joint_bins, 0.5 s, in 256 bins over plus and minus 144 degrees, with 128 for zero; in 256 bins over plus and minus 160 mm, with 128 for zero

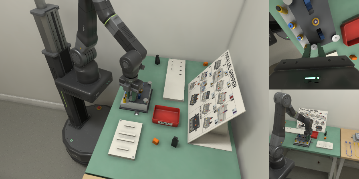R joints 9 27 102 0 51 87, 445 -124 77, 0 0 -100, 99 -11 0, 23. Torso joints 430. Base. Camera 773 -735 774, -33 65 -68, 89 45 -1

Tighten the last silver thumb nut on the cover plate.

128 128 128 129 128 138 0 128 128 128 128
